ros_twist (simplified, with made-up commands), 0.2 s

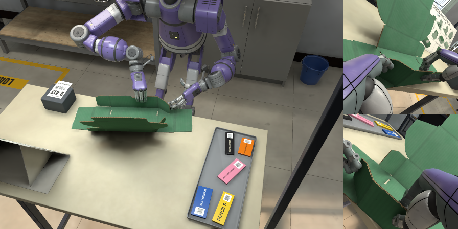R 436 -44 859, 13 6 -99, 90 42 15, 0, tips 16 40 123, 20 53 126, 4 51 125, -12 48 121. L 351 80 861, -16 -93 -32, -98 12 15, 96, tips 15 36 106, 21 -128 109, 4 -131 108, -13 -131 104. Base. Camera 1414 398 1916, -64 -20 -74, -28 96 -2

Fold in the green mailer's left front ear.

right_twist: {linear: {x: 0.000, y: 0.000, z: 0.000}, angular: {x: 0.00, y: 0.00, z: 0.00}}
right_gripper: {position: 0.000}
right_thumb: {thumb_x: 0.000, thumb_y: 0.000, thumb_z: 0.000}
right_index: {index_x: -0.002, index_y: -0.006, index_z: -0.005}
right_middle: {middle_x: 0.000, middle_y: 0.000, middle_z: 0.000}
right_ring: {ring_x: 0.000, ring_y: 0.000, ring_z: 0.000}
left_twist: {linear: {x: 0.083, y: -0.030, z: -0.001}, angular: {x: -0.01, y: 0.01, z: -0.10}}
left_gripper: {position: 0.096}
left_thumb: {thumb_x: 0.000, thumb_y: 0.000, thumb_z: 0.000}
left_index: {index_x: 0.000, index_y: 0.000, index_z: 0.000}
left_middle: {middle_x: 0.000, middle_y: 0.000, middle_z: 0.000}
left_ring: {ring_x: 0.000, ring_y: 0.000, ring_z: 0.000}
cmd_vel: {linear: {x: 0.000, y: 0.000}, angular: {z: 0.00}}
